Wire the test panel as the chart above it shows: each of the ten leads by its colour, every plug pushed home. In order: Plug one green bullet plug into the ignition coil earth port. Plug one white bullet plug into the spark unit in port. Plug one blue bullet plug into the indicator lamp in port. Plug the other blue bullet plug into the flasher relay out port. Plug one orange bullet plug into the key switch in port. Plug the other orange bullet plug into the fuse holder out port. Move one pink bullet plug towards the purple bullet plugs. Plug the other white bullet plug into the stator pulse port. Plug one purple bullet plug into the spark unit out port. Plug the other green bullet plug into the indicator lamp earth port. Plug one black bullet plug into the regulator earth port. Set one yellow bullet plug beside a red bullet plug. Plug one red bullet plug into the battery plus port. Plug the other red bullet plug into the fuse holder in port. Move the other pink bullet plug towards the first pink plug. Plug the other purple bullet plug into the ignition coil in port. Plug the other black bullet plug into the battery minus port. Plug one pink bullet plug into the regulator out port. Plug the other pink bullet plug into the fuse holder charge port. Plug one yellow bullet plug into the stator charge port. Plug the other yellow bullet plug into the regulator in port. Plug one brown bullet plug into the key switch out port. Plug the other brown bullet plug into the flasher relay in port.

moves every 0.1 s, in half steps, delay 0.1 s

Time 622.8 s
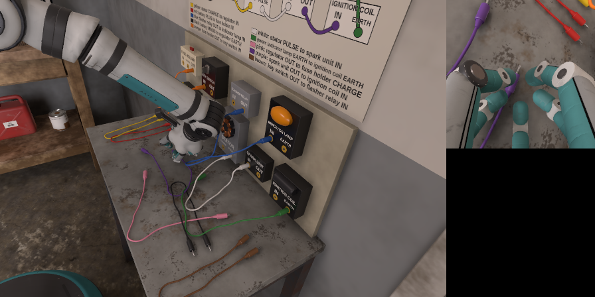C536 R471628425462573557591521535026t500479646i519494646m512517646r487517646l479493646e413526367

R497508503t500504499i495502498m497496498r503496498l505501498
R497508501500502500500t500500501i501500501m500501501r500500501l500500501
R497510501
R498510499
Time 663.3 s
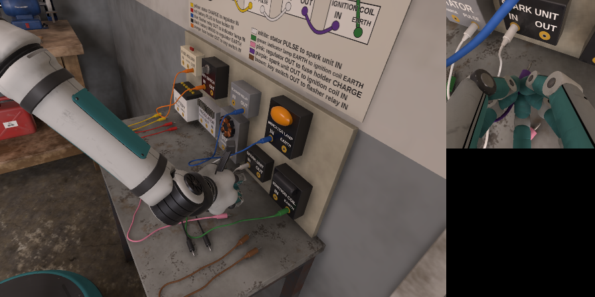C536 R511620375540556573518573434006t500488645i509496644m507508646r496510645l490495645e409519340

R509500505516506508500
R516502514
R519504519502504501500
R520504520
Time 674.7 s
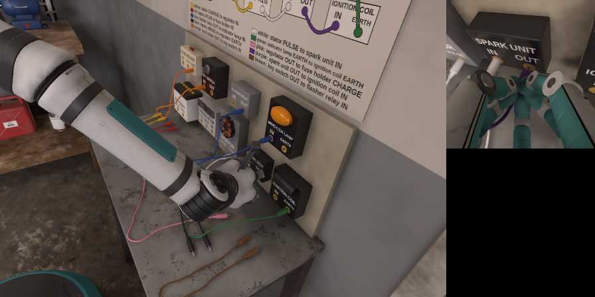C536 R522620382541551575508580441006t500488645i509496644m507508646r495510645l490495645e416526343

Rt500498500i503500501m500501499r497500500l498501500
R496500499504504495500t500495501i507498502m503505501r495504501l494500501
R496502501506506489500t500495501i507498502m503505501r494504502l493500502
R497504503507508488500r494504502l494500502
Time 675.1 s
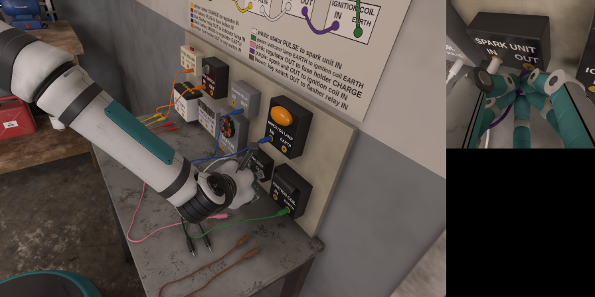C536 R522620382544549575509581442013t500485646i513495646m509511646r493512645l487494645e415525343

R499504502507508488500l495500501
R499502502505506491500i501500500m500501500r499501500
R498498499l500500499
R496496499500500500500l501500500
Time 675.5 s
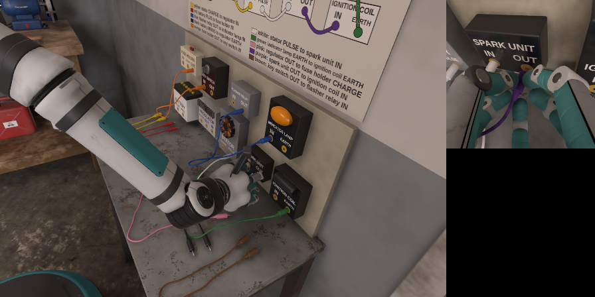C536 R522621383551542575512583445020t500482647i517494647m510514647r489515647l482494647e415526343

hold
Rt500504500i497501500m498497500r502497500l503501500
R497498501t500506500i495502500m497496500r503496500l505502500
Rm497496500r503496500l505502500
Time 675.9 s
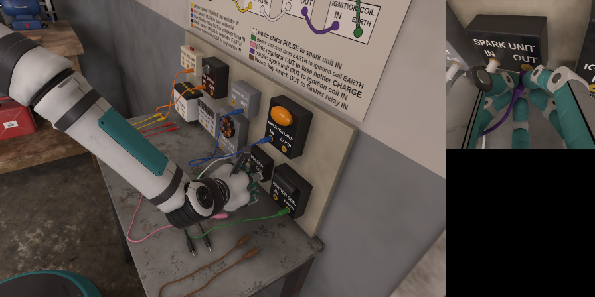C536 R522621382551543575512583445017t500484647i516495647m510513647r490513647l484495647e415525343

Rt500506500i495502500m497495500r504495500l505502500
Rt500506500i495502500m497495500r500500499l500500499
Rt500504500i494502500m496495500r500500499
Rt500500499i492502501m495493501
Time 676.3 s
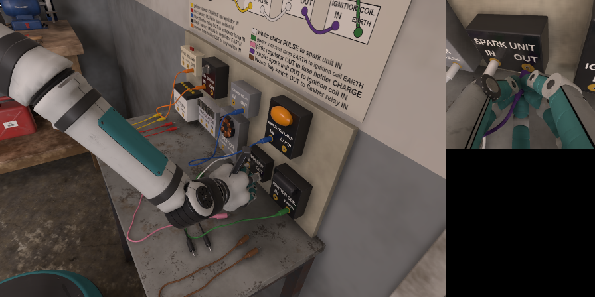C536 R522621383551543575512583445009t500490648i512497648m507509648r492512648l486496647e415525343

Ri491503500m498497499
Ri490503498m499498497
Rt500508497i491503493m495491494r504495497l505502497
Rt500510496i488504490m493488493r506492495l509503495
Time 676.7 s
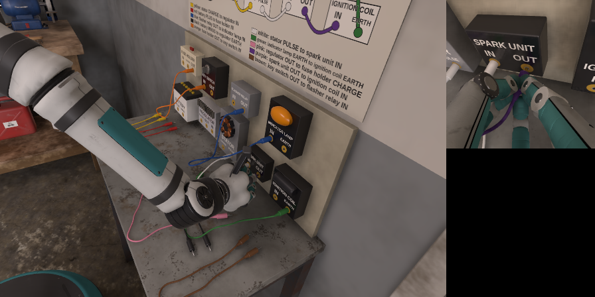C536 R522621382551543575512583445009t500488648i509497651m505509649r491513647l484495647e415525343

Rt500510496r506492495
Rt500509495i486504491m493488492r506491494l510504495
R499498502500498500500t500509495i485504491m492487492r507491494l511504495
R502498501500496500500t500510494i484504490m492486491r507490493l511504494
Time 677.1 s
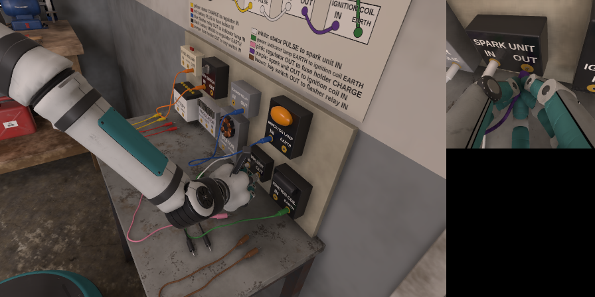C536 R522621383551543575512583445005t500491647i509498649m504508649r492511647l486495646e415525343

R502498501t500510494i483505490m492485490r508489493l512505493
R503498503
R504498506
R506498506
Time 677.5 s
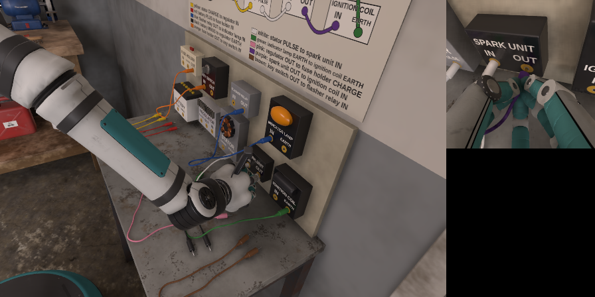C536 R522621383549543576513583445005t500491647i509498649m503508648r492511647l486495646e416526342

R508498507
R510498508
R509498510
R509498510
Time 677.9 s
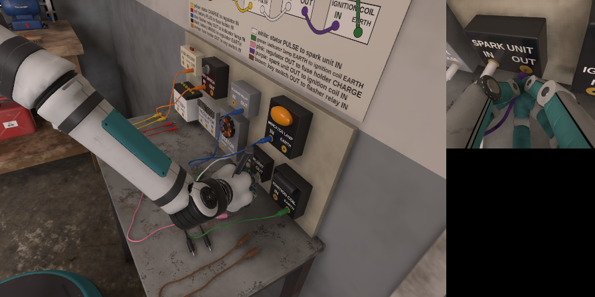C536 R523621383549543576513583445003t500492646i508499648m502508648r494510646l486494646e416527342

R511498510
R512498513
R514498514
Ri484503490
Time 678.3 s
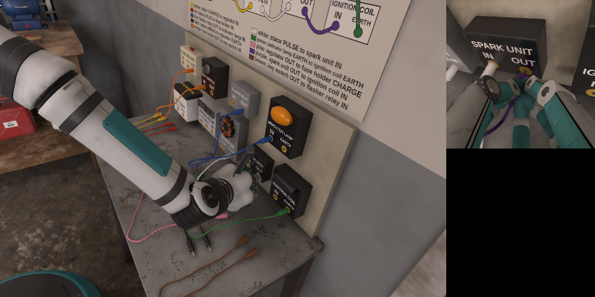C536 R523621383549543576513583445003t500492646i508499648m501508648r494510646l486494646e417527343

hold
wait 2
R511498510
hold
hold
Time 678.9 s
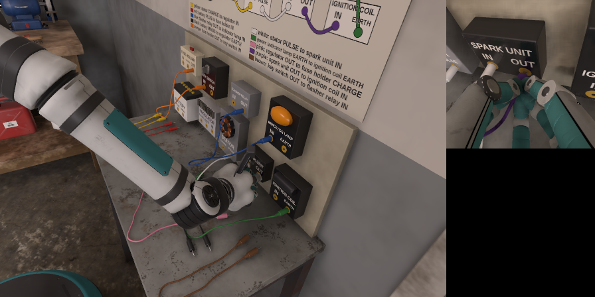C536 R524621383549543576513583445003t500492646i508499648m501508648r493510646l486494646e417527343

hold
R506498506
hold
hold
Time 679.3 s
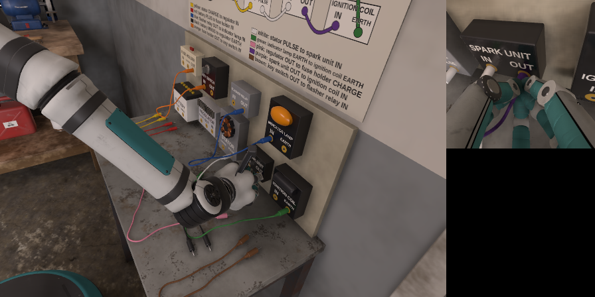C536 R524621383549543576513583445003t500492646i508499648m501508648r494510646l486494646e417527343

hold
R501498504
R497498501
R496498501
R492498497
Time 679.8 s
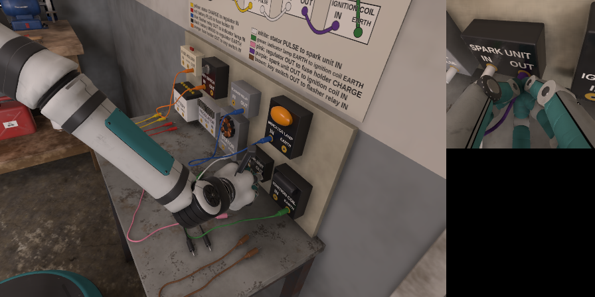C536 R524621383549543576513583445002t500492646i508499648m502508648r494510646l487493646e417527343

R492498497r505491494
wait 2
Rt500508496i486503491m494487492r504492495l509506494
R493498495t500504498i492501494m498493495r503494497l507505497
R490496492t500496499i502498497m504501497r498500500l501503499
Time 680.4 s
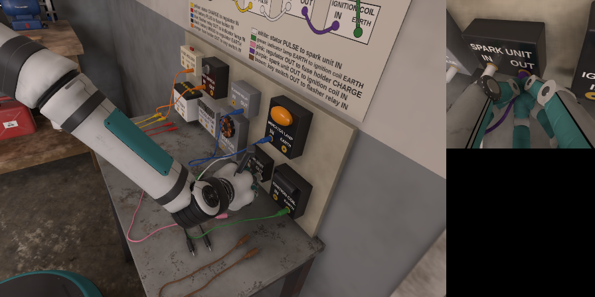C536 R524621383550543576513583445003t500492647i509499648m502508648r494510646l487493646e416527343

R487494489t500497500i501498498m504501498r499499501l502504500
R489488483t500495500i503498499m505504499r497501501l499503500
R492482480t500493500i505497499m506506500r496504500l495502500
R487482476t500491500i508497499m507508500r494508499l491500499
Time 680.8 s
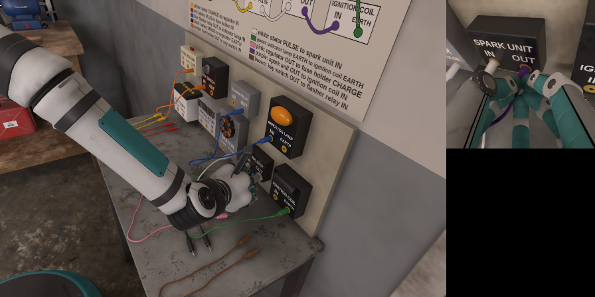C536 R522620381550543576513583445008t500488646i512497647m506510646r493511647l487494647e415525342

R480482472t500491500i509497500m506507501r495508500l491498500
R473478463498498499500m504505501
R468476454494498498500r498502501l497498501
R463476449492498499500
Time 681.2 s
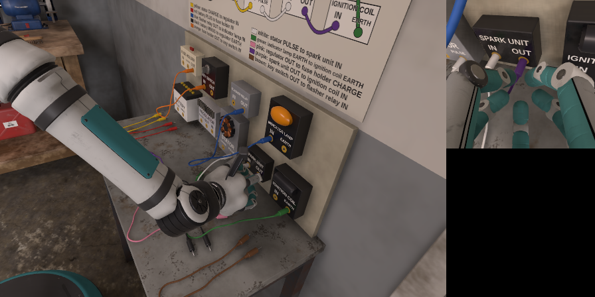C536 R518616375549543576513582445028t500478646i521493646m513517646r487518646l479494646e412522339

R463478449491498501500t500502500i498501500m499499500r501499500l502500500
R459480453490496498500t500502499i496501498m498497498r502497498l504501498
R453482460486496497500t500506498i492503496m495493496r505493496l508503496
R444488473482494496500t500500501i499500500m499499500r500499500l501500500
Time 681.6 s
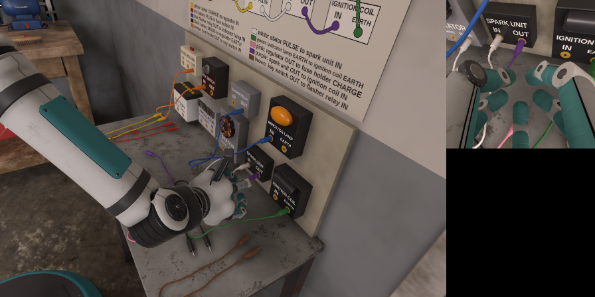C536 R510612363549548573515578440027t500479646i520494646m513517646r487518646l479493646e405516335

R437496486477490492500t500502499i497501499m498497499r502497499l503501499
R432500495474490491500t500498501i503499502m502503502r498503502l497499502
R430498498474490491500
R433498508476490491500
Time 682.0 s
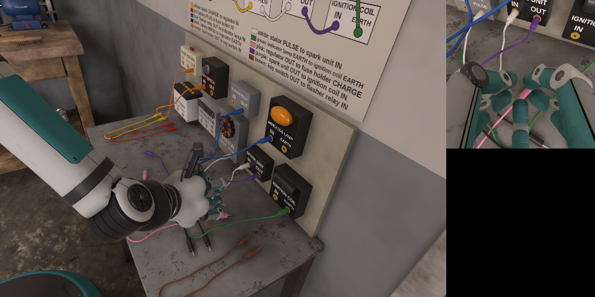C536 R497611359548556568522566429021t500481645i517495645m510514645r489515645l483494645e394508336

R438500518477490492500
R444504531479490493500
R448506539482490491500
R448506543482488491500
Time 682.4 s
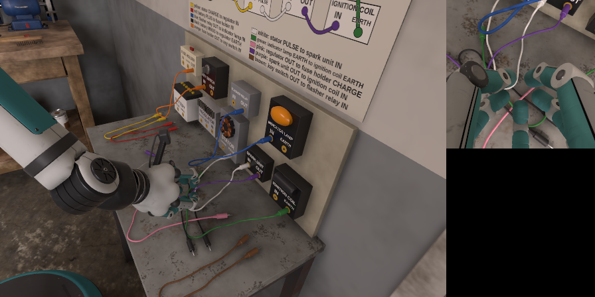C536 R484612363547564560532551420026t500479646i519494646m512517646r488517646l481494646e383501341

R450504546482490491500
R453504547484490492500
R459508549484490492500
R470510555486492493500
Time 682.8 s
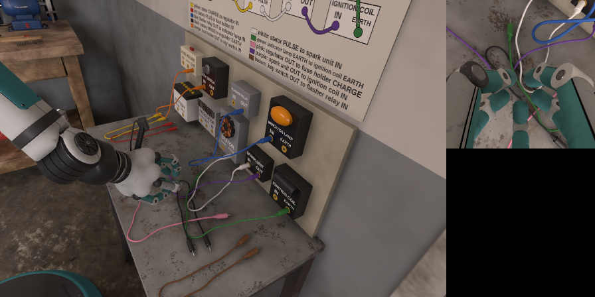C536 R473614373547569555542538417026t500479646i519494646m512517646r488517646l480494646e373497346

R480510563489492494500
R487512565489492494500
R492512563489492494500
R501512558491492495500
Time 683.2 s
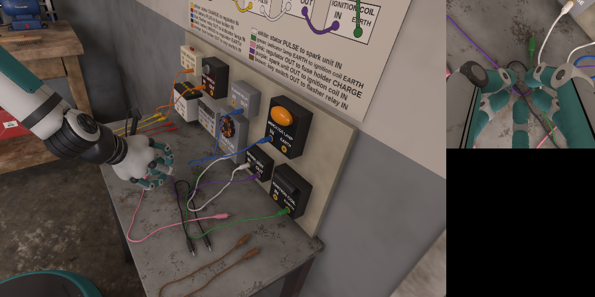C536 R468616386548572551548527417026t500479646i519494646m512517646r488517646l480494646e370496350

R514512550493494495500
R536516536496494499500
R551520525
R555520520500496500500
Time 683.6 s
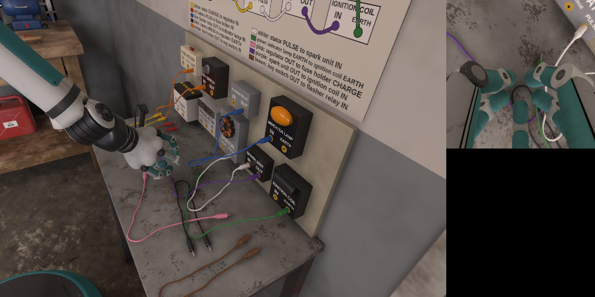C536 R472620397547573549553521418026t500479646i519494646m512517646r488517646l480494646e376498354

R546518519
R533512514501498498500
R523506508
R511500504
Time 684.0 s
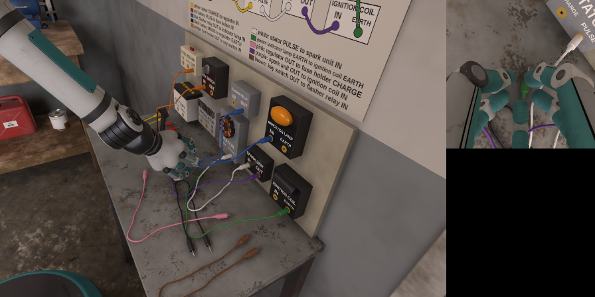C536 R482624401546574550555521419026t500479646i519494646m512517646r488517646l480494646e386502357

hold
R499496497
hold
hold
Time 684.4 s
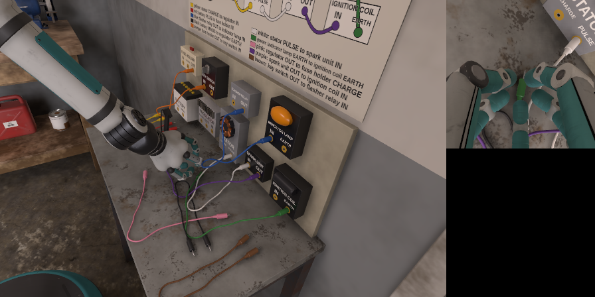C536 R484624402546573550555521419026t500479646i519494646m512517646r488517646l480494646e387503357

hold
R500500500497496503500r500499500
R502504501493490508500
R504506499488486510500
R504506499486486510500
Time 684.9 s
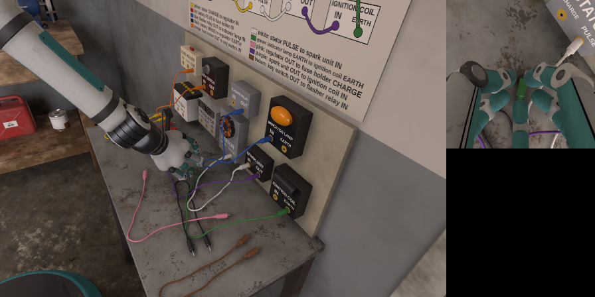C536 R484625402542576550558520421026t500479646i519494646m512517646r487516646l480494646e388504357

R503508499486486510500
R503508499488486510500
R504506499488488509500
R504506499489490507500
